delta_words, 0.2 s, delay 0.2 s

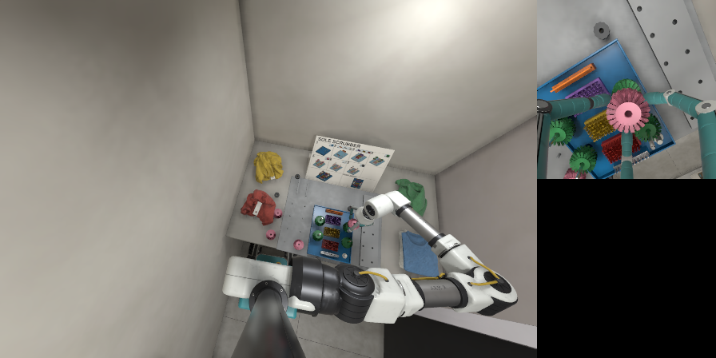R 430 1102 232, 2 100 -2, 29 -2 -96, 46, tips 0 -29 198, 27 15 199, -25 15 198. Base. Camera 2030, -1 91 40, 100 1 0

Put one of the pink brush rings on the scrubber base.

R left 1 down 6 near 1 tipaway 0 close 15t500522494i465479486m534485487 B500500500
